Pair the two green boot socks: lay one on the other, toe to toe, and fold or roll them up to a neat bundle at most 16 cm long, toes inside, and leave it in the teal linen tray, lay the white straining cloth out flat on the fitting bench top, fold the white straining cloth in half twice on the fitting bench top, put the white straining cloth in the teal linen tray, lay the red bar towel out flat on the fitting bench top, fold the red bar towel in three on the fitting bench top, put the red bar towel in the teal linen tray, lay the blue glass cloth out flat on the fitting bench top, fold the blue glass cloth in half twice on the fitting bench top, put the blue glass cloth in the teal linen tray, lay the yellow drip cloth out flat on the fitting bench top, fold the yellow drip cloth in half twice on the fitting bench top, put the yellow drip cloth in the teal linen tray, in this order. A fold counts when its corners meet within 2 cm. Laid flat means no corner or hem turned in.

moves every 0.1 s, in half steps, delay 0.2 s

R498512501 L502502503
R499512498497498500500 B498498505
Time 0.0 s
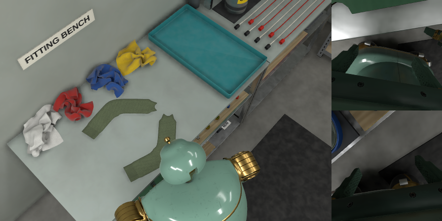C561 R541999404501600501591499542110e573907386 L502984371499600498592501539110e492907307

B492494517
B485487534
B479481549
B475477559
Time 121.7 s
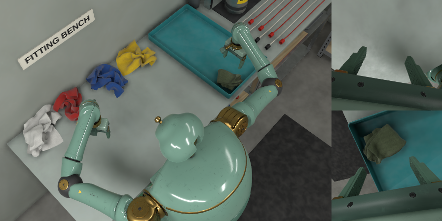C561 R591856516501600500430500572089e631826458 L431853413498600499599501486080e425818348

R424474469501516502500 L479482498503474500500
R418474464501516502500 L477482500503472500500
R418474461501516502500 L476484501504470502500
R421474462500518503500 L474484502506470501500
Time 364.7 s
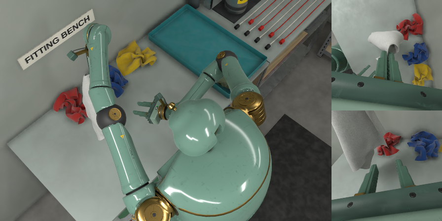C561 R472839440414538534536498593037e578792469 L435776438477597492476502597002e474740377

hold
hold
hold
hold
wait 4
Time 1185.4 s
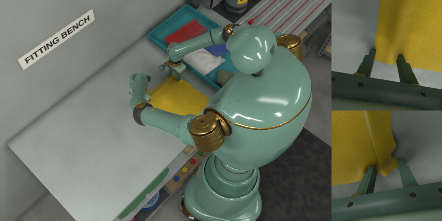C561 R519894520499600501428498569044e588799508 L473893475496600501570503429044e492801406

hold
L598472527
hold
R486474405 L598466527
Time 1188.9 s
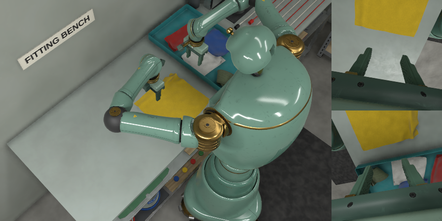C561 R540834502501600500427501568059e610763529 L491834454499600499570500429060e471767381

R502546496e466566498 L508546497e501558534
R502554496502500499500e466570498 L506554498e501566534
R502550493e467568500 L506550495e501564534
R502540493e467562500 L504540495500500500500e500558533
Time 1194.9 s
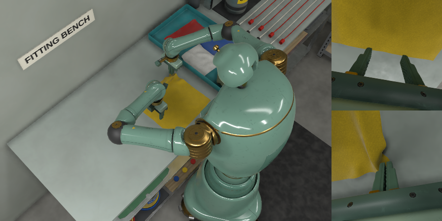C561 R515891524501600500427500569002e589811525 L494881456498600500570502429060e467806388

hold
hold
hold
hold
hold
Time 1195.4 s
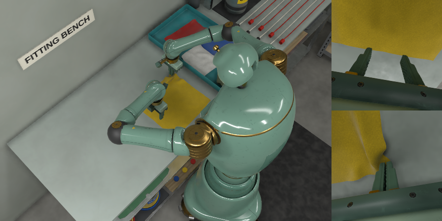C561 R515892524500600501427500569002e590813525 L494881456498600500570501429060e467806388

hold
R500492460
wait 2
R502492459
hold
R502494459
hold
R499494458
R499494458
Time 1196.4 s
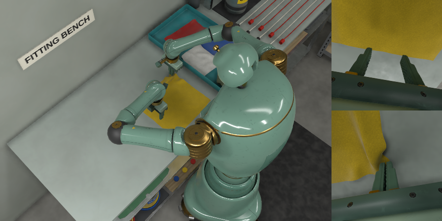C561 R515893524500600501427500569002e590813525 L494881456498600500570501429060e467806388

R500496457
R502496459
R501494462
R498494464
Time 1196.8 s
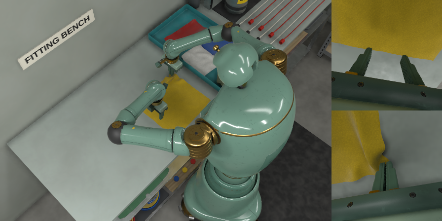C561 R515893524500600501427500569002e589813525 L494881456498600500570501429060e467806388

R498494464
R498494461497486502500
R500494460
R500494460
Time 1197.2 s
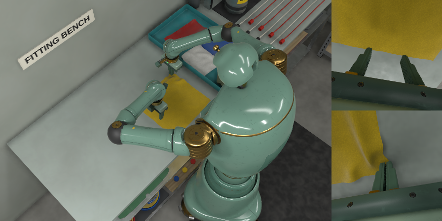C561 R515894525500600501427500569002e589813525 L494881456498600500570502429060e467806388

R498494461
R497494460
R498494457
hold
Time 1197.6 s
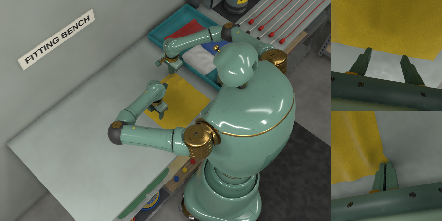C561 R515894527500600501427500569002e589813525 L494881456498600500570502429060e467806388

R498492454
hold
hold
R498480451497486502505
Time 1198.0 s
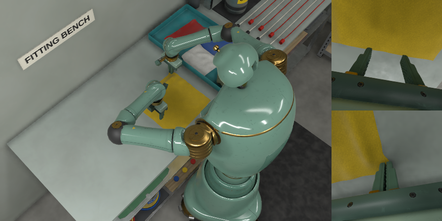C561 R514894528500600501428500569002e589813525 L494881456498600500570502429060e467807388

R500466453497486502507
R502450453
R505440451497486502509
R513432448498488501500
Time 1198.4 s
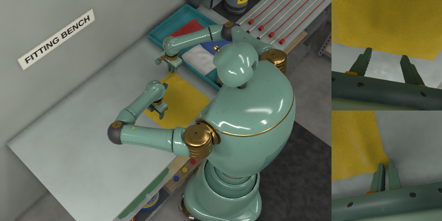C561 R515891528501600501428500569008e590812525 L494881456498600500570501429060e467806388

R524432442498488501507
R533436438498490501500
R537440437500492500508
R543442438
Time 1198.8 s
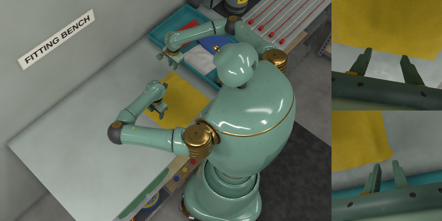C561 R517879526500600501428499569024e594805529 L494881456498600500570501429060e467806388

R547444440499494498509
R549450445
R547454450499496498508
R545456454
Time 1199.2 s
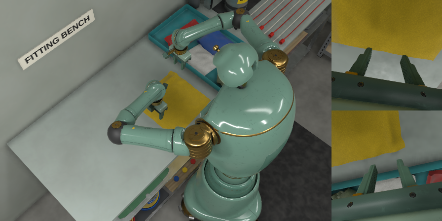C561 R525867518499600502428498569041e601798533 L494881456498600500570501429060e467806388

R544456455499496498507
R541460454
R536466455499498498504
R530476463
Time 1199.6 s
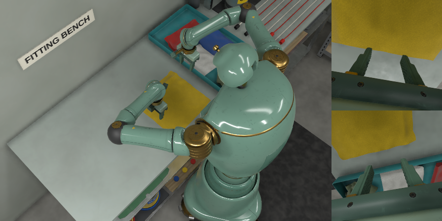C561 R534857511499600502428498569056e606791535 L494881456498600500570501429060e467806388

R522482473
R512492483
hold
hold
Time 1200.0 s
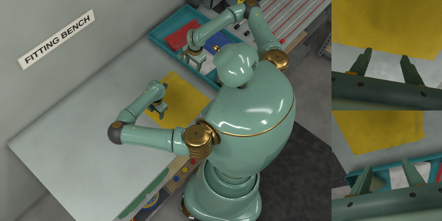C561 R540852504500600501427499568060e609787535 L494881456498600500570501429060e467806388

R502500496
hold
hold
R499508496
R498520494 L502502496
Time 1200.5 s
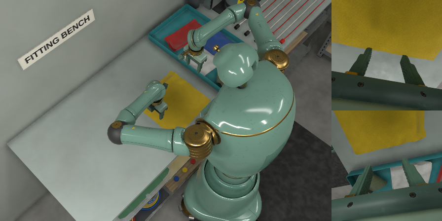C561 R541851504500600501427500568060e609787535 L494881456498600500570502429060e467806388

R499534496 L502504496
R499544496
R499552496 L503504498
R496560495 L504506499
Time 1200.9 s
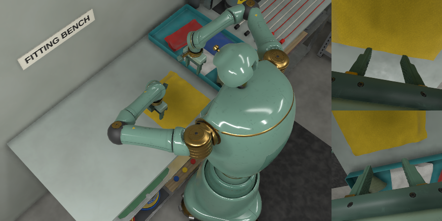C561 R540855504500600501427500568060e609789535 L494882456498600500570502429060e467807388

R498562494 L504508499
R500560493 L503510498
R501556494 L503512498
R500556497 L503514498
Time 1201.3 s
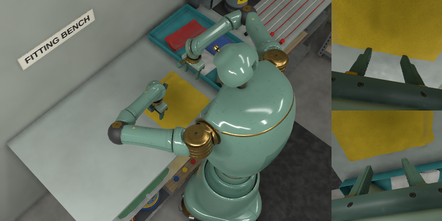C561 R540868503500600501427500568060e607798535 L494883456498600500570502429060e467807389

R500558497 L503516498
R502560496 L503518498
R502556496 L505526496
R502550496 L504532495
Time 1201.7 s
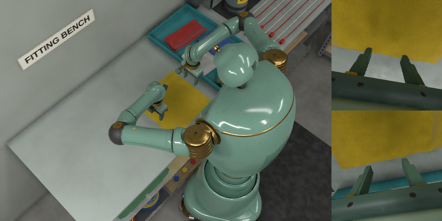C561 R539880503500600501427500568060e606806533 L494885457498600500570501429060e468809389

R500538497 L502530496
R500526497 L503522498
R502514496 L503512498
hold
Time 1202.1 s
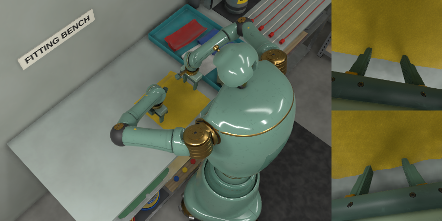C561 R539891503500600501427500569060e606812532 L495891456498600500570501429060e469813389

hold
R502500496
R502502496502500499500
R502504496 L505502496
R502504496 L505506496
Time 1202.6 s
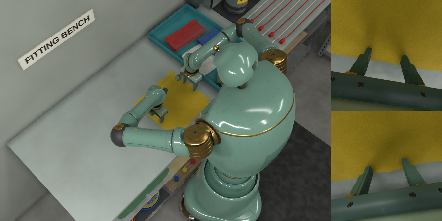C561 R539892503500600501427500569060e606813531 L495893457498600500570502429060e469814389

R503506498 L502508496
R503506498 L502508496
R502506496 L502506496
R502506496 L502506496
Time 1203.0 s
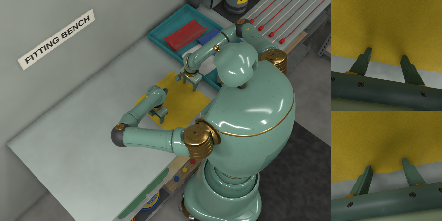C561 R539893503500600501427500569060e605814531 L495894457498600500570502429060e469814389

R503508498 L502508496
hold
hold
L502506496
hold
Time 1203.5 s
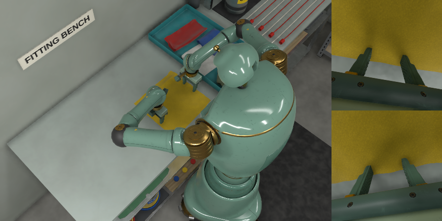C561 R539894503500600501427500568060e605814531 L495894457498600500570502429060e469814389

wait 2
R503506498
R503506498502500499497 L502506496500500500497
hold
R503506498500500500497 L502508496498500501497
hold
R503506498502500499497 L502506496498500501497
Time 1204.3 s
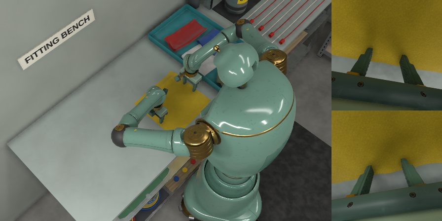C561 R539894503500600501427500568054e605814531 L495894457498600500570502429054e469814389

R503506498502500499500 L502506496500500500500
hold
hold
R503508498502500499497 L502508496498500501497
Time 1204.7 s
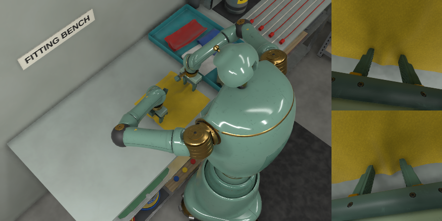C561 R539894503500600501427500569051e605814531 L495894457498600500570502429051e469814389

hold
R503506498500500500497
hold
L502506496
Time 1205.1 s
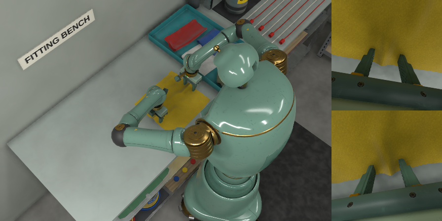C561 R539894503500600501427500568046e605814531 L495894457498600500570501429048e469814389

R503508498502500499500
hold
R503506498
R503506498502500499505 L502508496
hold
R505506496500500500497
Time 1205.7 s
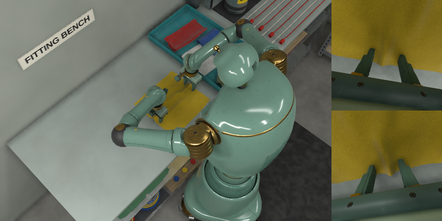C561 R539894503500600501427500569047e605814531 L495894457498600500570501429048e469814389

hold
R503508498 L502506496
R502508496502500499500
R503506498
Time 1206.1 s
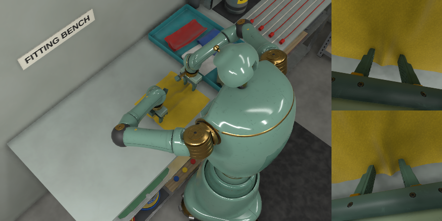C561 R539894503500600500427500569048e606814531 L495894457498600500570501429048e469814389

L502508496
hold
hold
hold
R503508498 L502506496
hold
hold
R503506498 L502508496
hold
hold
hold
hold
R503508498 L502506496
hold
hold
R503506498 L502508496
hold
hold
hold
hold
R503508498 L502506496
hold
hold
R503506498 L502508496
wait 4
R503508498 L502506496
hold
hold
R503506498 L502508496
hold
hold
hold
R503508498502500499497 L502506496500500500497
hold
R503506498502500499497 L502508496500500500497
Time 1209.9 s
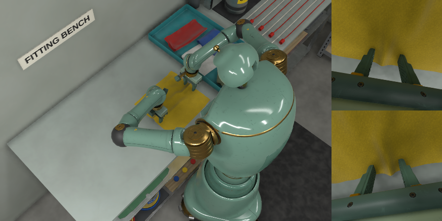C561 R539894503500600501427500569048e606814531 L495894457498600500570501429048e469814389

hold
hold
hold
R503508498500500500497 L502506496498500501497
hold
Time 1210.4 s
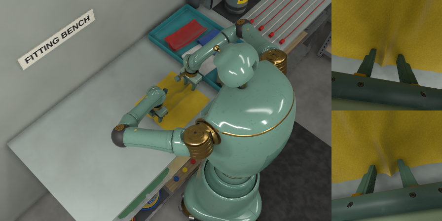C561 R539894503500600501427500569044e605814531 L495894457498600500571502429043e469814389

R503508498502500499497 L502508496
R503506498
R503506498502500499497 L502508496500500500497
hold
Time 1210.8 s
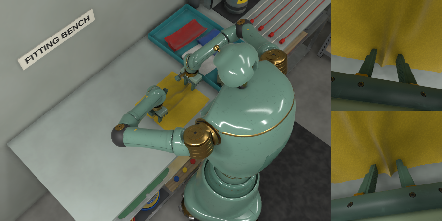C561 R539894503500600501427500569038e605814531 L495894457498600500571502429040e469814389

L504506495498500501497
R503508498
R503508498500500500497 L502508496500502500497
hold
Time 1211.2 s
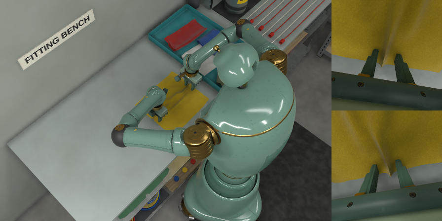C561 R539894503500600501427500569035e605814531 L495894457498600500571502429034e469814389

R503506498502500499497
hold
R503506498500500500497 L502506496498500501497
R503508498
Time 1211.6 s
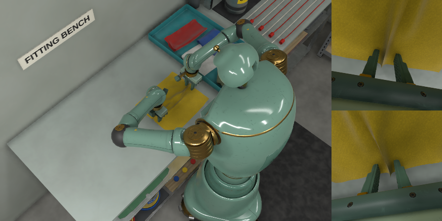C561 R539894503500600501427500569030e605814531 L495894457498600500570502429031e469814389

hold
R503506498502500499500 L502508496
hold
hold
R503508498502500499504
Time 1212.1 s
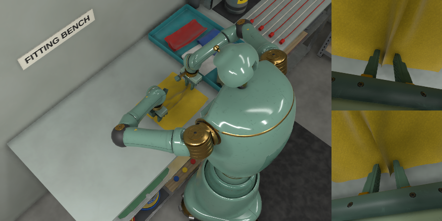C561 R539894503500600501427500569027e606814531 L495894457498600500570502429028e469814389

hold
R503506498502500499497
L502506496
hold
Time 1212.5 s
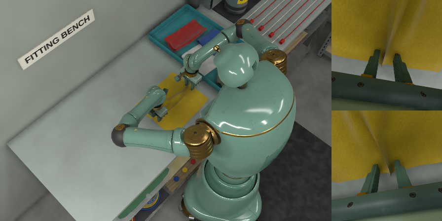C561 R539894503500600501427499569031e605814531 L495894457498600500570502429028e469814389

hold
R503508498 L502508496
hold
R503506498
hold
hold
R503508498 L502506496
hold
hold
R503506498 L502508496
hold
hold
hold
R503508498
L502506496
hold
R503506498 L502508496
hold
hold
hold
L502506496
R503508498
hold
L502508496
R503506498
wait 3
R503508498 L502506496
hold
L502508496
R503506498
hold
hold
L502506496
R503508498
hold
R503506498 L502508496
hold
R503506498500500500497 L502508496500500500497
R503508498
R503508498502500499497
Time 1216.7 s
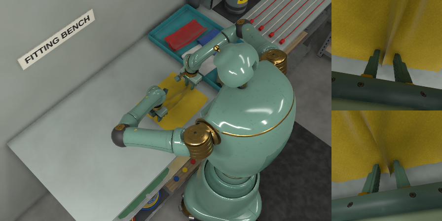C561 R539894503500600501427499569028e605814531 L495894457498600500570502429028e469814389

L502506496498500501497
R503506498
L502508496
R503506498500500500497 L502508496500500500497
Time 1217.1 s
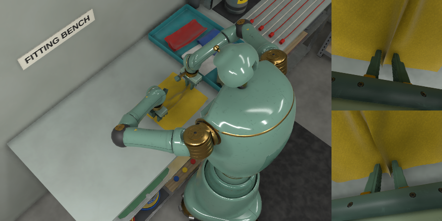C561 R539894503500600501427499569022e605814531 L495894457498600500570502429023e469814389

hold
hold
R503508498 L502506496
R503508498502500499497 L502506496498500501497
L502508496
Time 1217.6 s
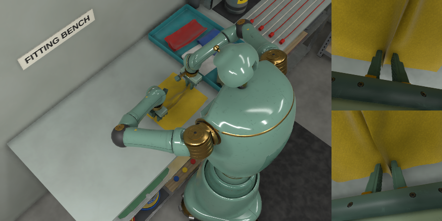C561 R539894503500600501427500569019e606814531 L495894457498600500570502429020e469814389

R503506498502500499497 L502508496500500500497
hold
R503506498500500500497 L502506496498500501497
hold
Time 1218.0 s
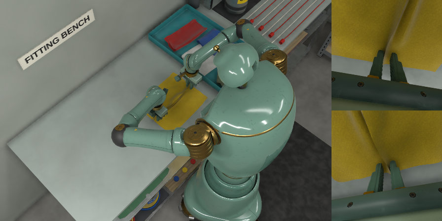C561 R539894503500600501427500569015e606814531 L495894457498600500570502429015e469814389

L502508496
R503508498
R503508498502500499497 L502508496500500500497
hold
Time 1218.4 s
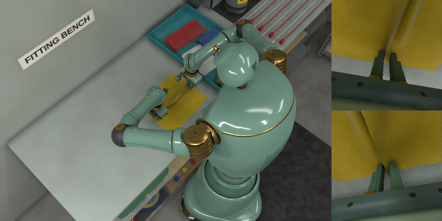C561 R539894503500600500427500569012e606814531 L495894457498600500571502429013e469814389

R503506498502500499497 L502506496500500500497
hold
L504508495498500501497
hold
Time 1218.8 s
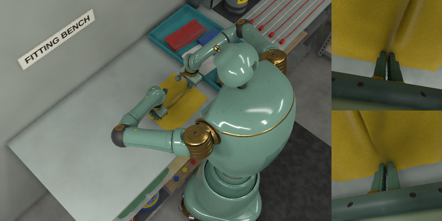C561 R539894504500600501427499569005e606814531 L495894457498600500571502429006e469814389

R503508498500500500497
hold
R505506496
L502506496500500500507
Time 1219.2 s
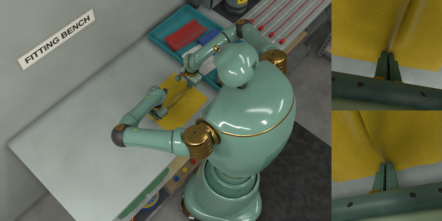C561 R539894504500600501427499569002e606814531 L495894457497600500571502429002e469814389

hold
R503508498502500499507 L504508495
hold
R503506498
hold
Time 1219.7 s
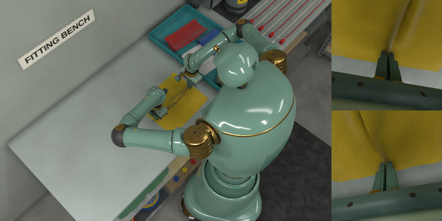C561 R539894504500600501428499569002e606814531 L495894457497600500571502429002e469815389

hold
R502498496 L504498495497502500500
R502486493500498497500 L504488495
R504470495 L502472496
R505458496 L502458496
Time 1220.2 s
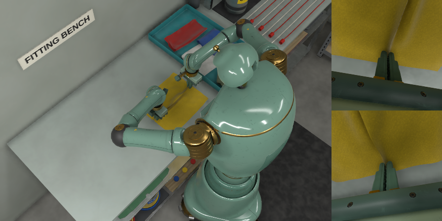C561 R539893504500600501428499569002e606814531 L495893456498600499570501429002e469814389

R505450496499500498500 L503450498497500500500
R504446495498500497500 L505444496496500498500
R505446494499500496500 L505444496496500498500
R507444492499500496500 L505444496496500498500
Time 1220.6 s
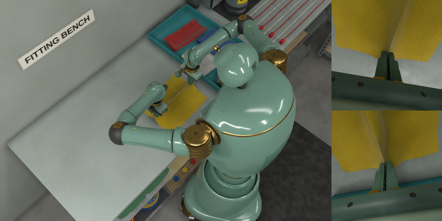C561 R539883503501600500427501568002e606809533 L495884456498600499570500429002e468809389

R509442488496500495500 L505442496496500498500
R508440487496500495500 L506440495496500495500
R508436487496500495500 L508438491496500495500
R509434488495500494500 L510436487494500495500
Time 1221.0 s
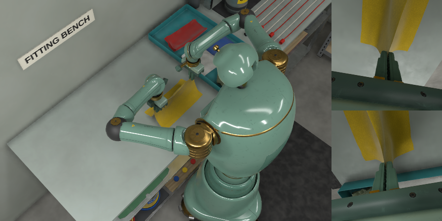C561 R540871502503600498427504568002e606801534 L495871456500600497570497429002e466801389

R514436485495500494500 L515438486494500495500
R516446481495500494500 L520448487494500495500
R518464477495500494500 L521464482494500495500
R521480472494500492500 L525478476492500493500
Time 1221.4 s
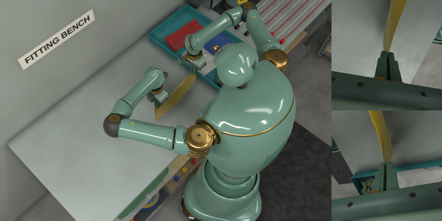C561 R543857500507600494427509568002e607792535 L497857454505600493570492429002e465791388

R529488466493500490500 L533488470491500492500
R536492461490500490500 L539494466490500490500
R540496457490500490500 L542496463490500490500
R542498456493500490500 L544496462491500492500
